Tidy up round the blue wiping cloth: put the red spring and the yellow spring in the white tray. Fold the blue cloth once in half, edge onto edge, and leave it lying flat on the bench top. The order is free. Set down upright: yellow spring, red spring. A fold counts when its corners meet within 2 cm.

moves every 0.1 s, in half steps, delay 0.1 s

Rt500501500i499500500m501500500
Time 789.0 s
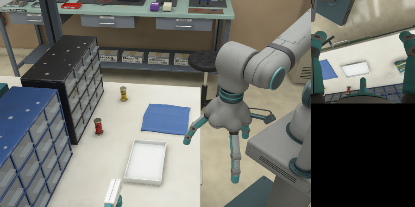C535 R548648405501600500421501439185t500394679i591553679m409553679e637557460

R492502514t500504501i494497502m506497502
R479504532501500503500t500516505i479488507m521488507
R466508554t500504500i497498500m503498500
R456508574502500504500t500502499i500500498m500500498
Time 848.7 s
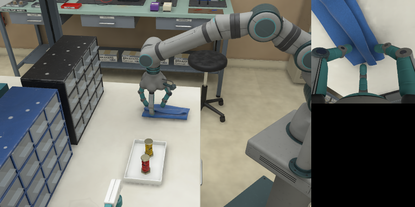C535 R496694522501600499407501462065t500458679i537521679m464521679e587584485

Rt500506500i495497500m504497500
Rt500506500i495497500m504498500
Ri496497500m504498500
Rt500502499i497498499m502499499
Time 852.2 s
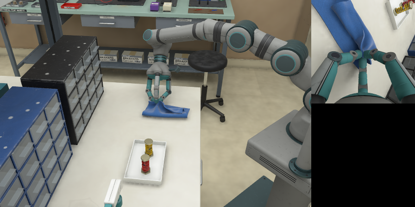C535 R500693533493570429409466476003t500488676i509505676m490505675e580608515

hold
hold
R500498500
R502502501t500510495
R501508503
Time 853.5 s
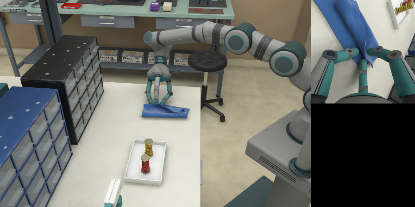C535 R500694534492569428409465476028t500476679i521512678m480512679e580611517

hold
R504482509510500499500t500499500i501501500m499501500
R507466516521500496500t500496500i504502500m496502500
R510458511528500496500
R517464498533500496500t500495500i504502500m495503500
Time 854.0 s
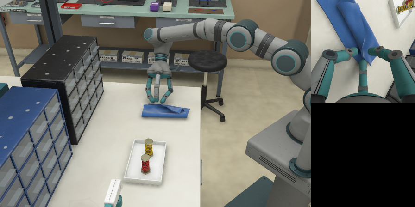C535 R501691536493575434409468474031t500475679i522513679m478513679e581606515

R518464490534500497500t500495500i505503500m495503500
R520470482534500494500t500495500i505503500
R522474478534500494500t500494500i506503500m495503500
R527476474534498494500t500495500i505503500m496503500
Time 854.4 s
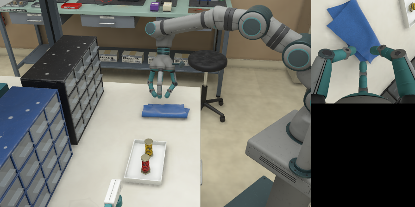C535 R505684534495589454408478468044t500468679i527516679m472516679e588589504

R532484470534498494500t500493500i506504500m493504500
R539490465534500494500i504503500m495503500
R546494457534500494500t500492500i506504500m493504500
R548498454533500496500t500495500
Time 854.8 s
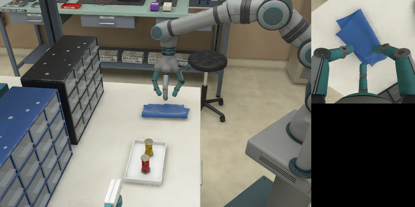C535 R511681529498597475408489464057t500462679i533519679m467519679e598576491

R542500460528500496500t500494500i506503500m495503500
R532498470521500496500
R517498482
hold
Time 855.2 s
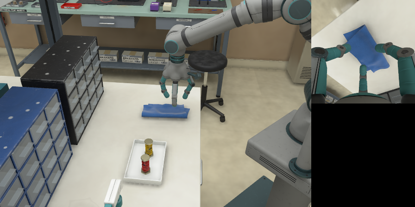C535 R521681520501600497407499463071t500455679i539523679m461523679e610568480

hold
hold
R504510516496494500500t500502500i499499500m502499500
R507520535488486500500t500506498i493496498m508496498
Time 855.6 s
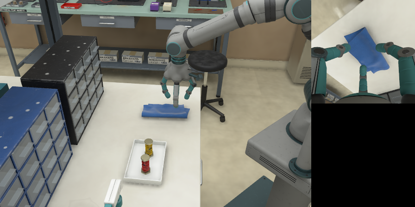C535 R522681519501600499407501463074t500453679i541523679m460523679e610568480

R508526549484480500500t500511500i491495500m509494500
R509526556481478500500t500512500i490495500m510494500
R507524551483482502500t500510501i492495501m508495501
R504518540488486500500t500505500i497498500m504498500
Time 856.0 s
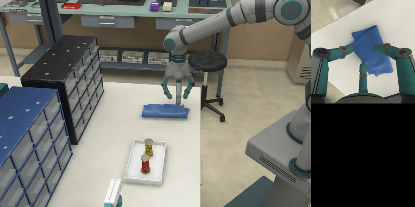C535 R524685527502599490412497452058t500461678i534520678m467519678e605572487

R501510522494492499500t500503500i496498500m503498500
Rt500504499i496498499m504497498
R500498500t500508497i490495496m510494495
Rt500502499i498499499m503498499
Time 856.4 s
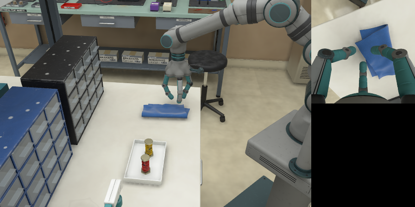C535 R525689534503598482417493445044t500469679i528517678m473516679e601575492

R500500500t500497501i502501501m497502502
R498510499502500501500
R498524499t500495501i504502502m495503502
R498530499502500501500
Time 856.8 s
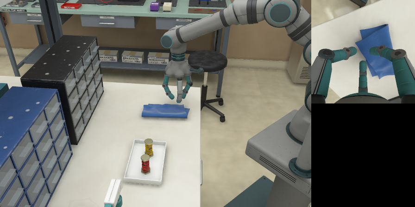C535 R525689534503598483417493445040t500470678i526515678m475514678e601575492

R500530500503500499500t500498500m498502500
R500526500i501501500
R498520499502500501500i500499500m501500500
R499508497505500503500t500504499i495497498m506496498
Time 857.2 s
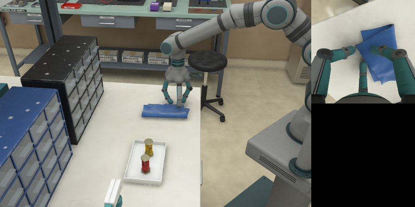C535 R524696534504599484417494445046t500467679i528516679m472516679e599577492

R501500494508500502500t500504500i496498500m504497500
R501496491507500500500t500504500i496498500m504498500
R499496490507500500500t500509501i497498501m503498501
R502496489507500500500t500504500i497498500m504498500
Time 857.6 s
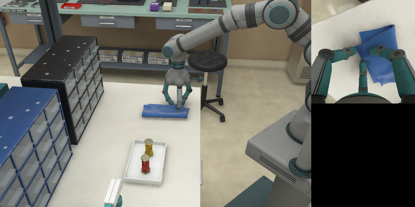C535 R524697533502599488417495444038t500470678i525514678m476514678e600576490

R502498489506502501500t500509500i492495500m509495500
R501498491506500501500i496498500m505497500
R501500491t500510500i492495500m508495500
R501500491t500505500i496498500
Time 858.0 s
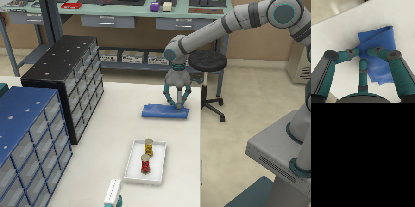C535 R524696531502600494417498445022t500480679i519511679m482510679e602574488

R502498492t500505500i496498500m505497500
R500498496i495497500
Rt500506497i493496496m508496495
R500500500t500512494i485491491m515492490
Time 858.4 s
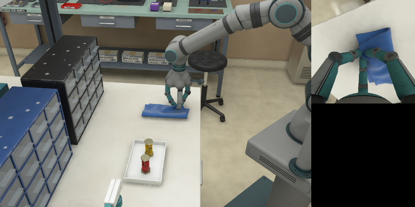C535 R525696529502600494417498444011t500486679i515508679m487507680e603574487

Rt500516491i480489486m521489486
Rm519489488
Ri482489488
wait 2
R500490496498500499500
R499480490494500499500
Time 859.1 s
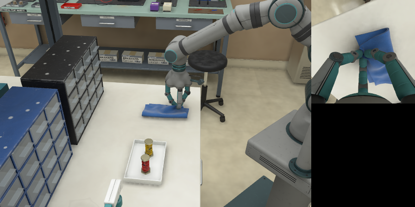C535 R525696529502600494417498444005t500488678i512507678m489506678e603574487

R495476488491500499500
R497476489491500499500
R499476490491500499500
R498478492493500500500
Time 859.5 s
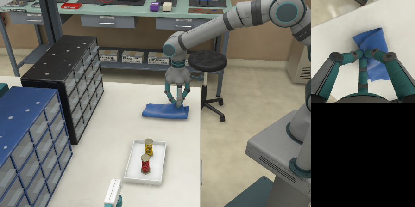C535 R524691526503599488417495445005t500488678i512507678m489506678e603573487

R499488495496500500500
hold
R500500500498500499500
hold
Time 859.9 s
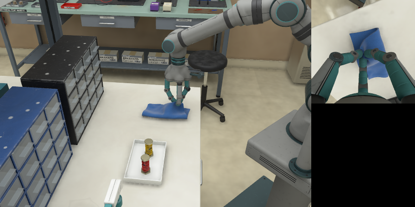C535 R524689525503599485417494445005t500488678i512507678m489506678e604572487

R501498503497500501500
R500494507485504505500
R500490512473510507500
R501486514467512508500
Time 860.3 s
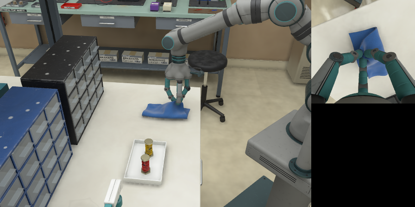C535 R524688526501598480416490446005t500488678i512507678m489506678e603573489

R500484516464512509500
R500486516464510509500
R498488515469510510500
R498492511480506507500
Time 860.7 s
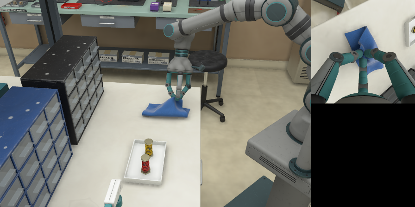C535 R523684529491588454413470460005t500489678i512507678m490506678e602576498

hold
R500500500
hold
hold
R499504490501504498500
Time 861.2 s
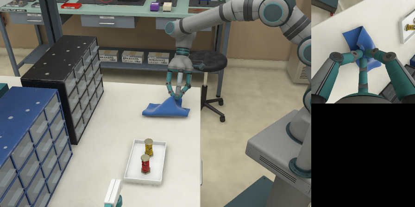C535 R523683530488585449413466464005t500489678i512507679m490506678e601578501

R498508480503508495500
R496510475504508493500
R499512474504508493500
R499514478503508495500
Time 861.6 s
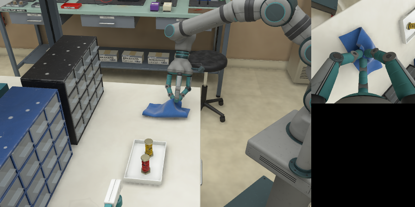C535 R522685525489587451410470468005t500489678i512507679m490506678e602577499

R501518487502506497500
R505522496
R508522502
R509522505
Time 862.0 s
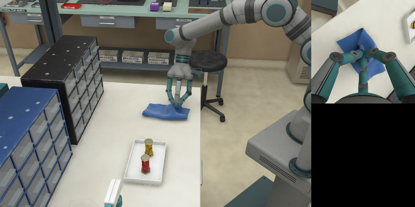C535 R523690523489588453408473471005t500489678i512507678m490506678e602577497

R510520503
R508514502
hold
hold
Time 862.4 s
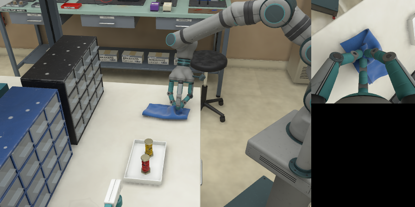C535 R524693524489587453408473471005t500489678i512507678m490506678e601578498

R499488506
R497476512
R496470514
R497472512
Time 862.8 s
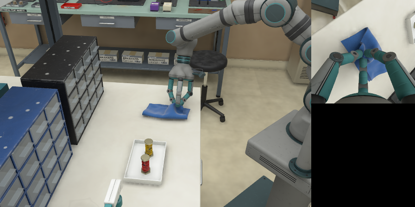C535 R524691525489588453408473470005t500489678i512507678m490506678e602577499

R498488511
R500506507
R503518502
R504522500
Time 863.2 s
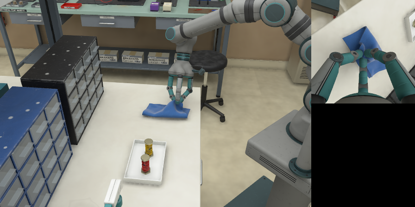C535 R524688528489588453408473470005t500489678i512507678m490506678e602577499

R504522500
R504518500
R503510499
hold
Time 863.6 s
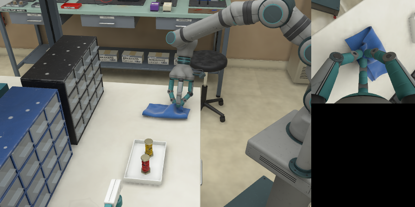C535 R525693528489587453408473470005t500489678i512507678m490506678e601579500

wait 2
R496490502
R491480507499498502500
R490474508498496503500
R490472508496496502500
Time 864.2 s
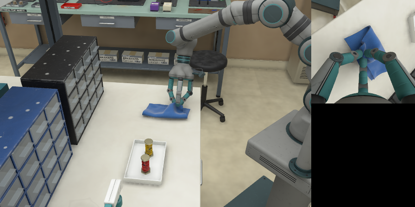C535 R524691528489587453409472470005t500489678i512507678m490506678e601579500

R488472509496496502500
R488476509498494503500
R489476507498496503500
R491478504496496502500
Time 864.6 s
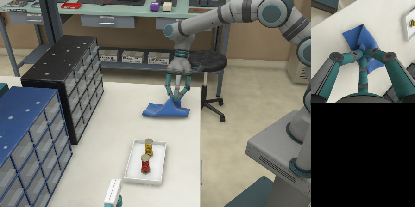C535 R522686530489586450411469467005t500489678i512507679m490506678e600579501

R496488502
R499496502499500502500
R500500500
hold
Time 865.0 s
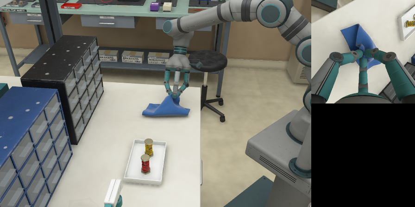C535 R520682531488585449412468466005t500489678i512507679m490506678e600579502

R501502498
R501510494501502498500
R504520489502504497500
R504524489502506497500
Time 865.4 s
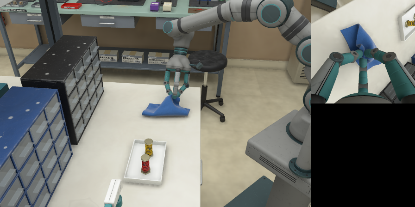C535 R521684530488585449411468467005t500489678i512507679m490506678e600579502

R502522489504504498500
R504522489504502498500
R508524491504502498500
R511524493
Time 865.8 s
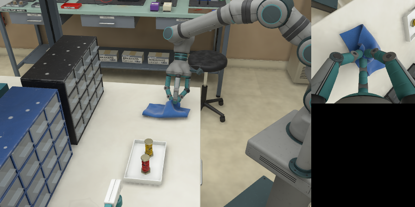C535 R521689528489587452410471469005t500489678i512507678m490506678e600579500

R510520494503500499500
R505512499
hold
hold
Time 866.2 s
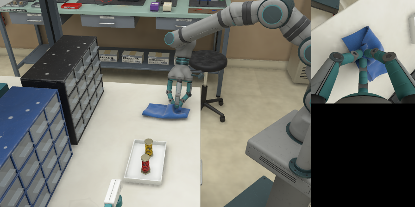C535 R523693527489588453409472469005t500489678i512507678m490506678e600579500

hold
Rt500512493i484491489m516491489
Rt500503497i492496494m507496495
Rt500494500i502502499m496502499
Rt500491501i506504500m492504501
Rt500491502i506504501m492505502
Ri505503501
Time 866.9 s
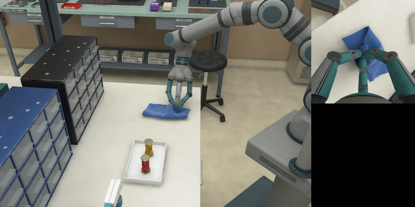C535 R523693527489588453409472469012t500484678i514508678m487507677e600579500

Rt500488501i510506501m489506501
Rt500489500i510506500m490506500
Ri508505500
hold
